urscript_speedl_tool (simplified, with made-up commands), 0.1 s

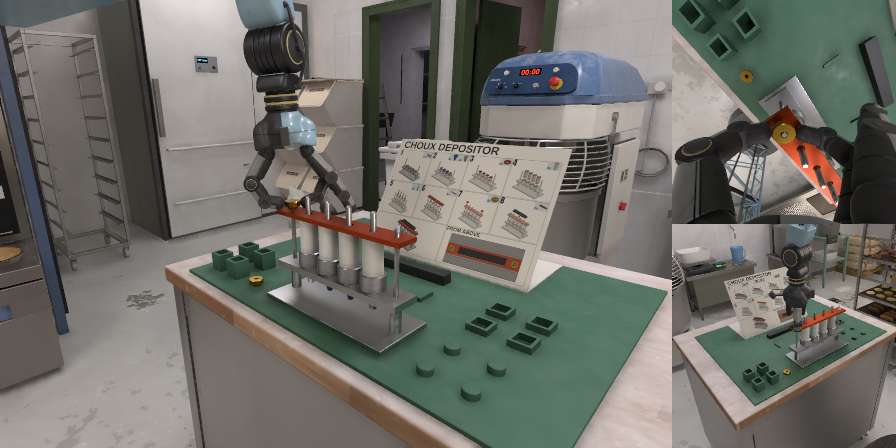R -86 192 774, 6 100 1, 99 -6 12, 29, tips 0 -28 157, 30 106 172, 0 25 160, -30 106 171. Camera 1277, -1 28 96, 100 2 0

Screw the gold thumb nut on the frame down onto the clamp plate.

speedl(in_tool([0.004, 0.010, 0.002, 0.00, 0.10, -1.94]), a=5)
rq_move(191)
set_thumb([0.000, 0.000, 0.000])
set_index([0.000, 0.046, -0.037])
set_middle([0.000, 0.000, 0.000])
set_ring([0.000, 0.051, -0.050])
